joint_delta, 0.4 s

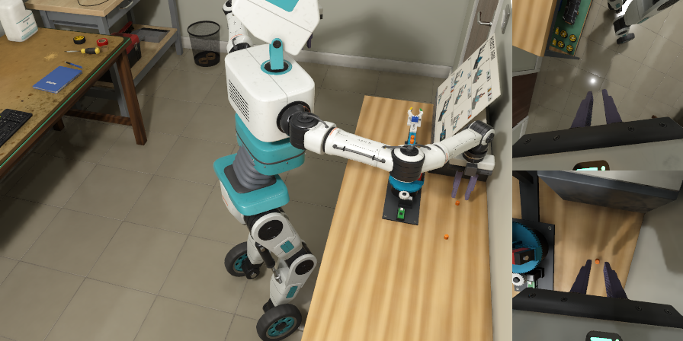R joints 90 58 -95 70 -88 85 -38, 528 -454 897, 0 0 -100, 76 -65 0, 30. L joints 118 75 -97 102 -79 108 -71, 398 419 1063, 0 0 -100, -99 16 0, 23. Torso joints 356. Base. Camera -533 -1307 2110, 27 69 -67, 92 -40 -4

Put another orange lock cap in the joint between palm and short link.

R492501499503498490503500 B500500500
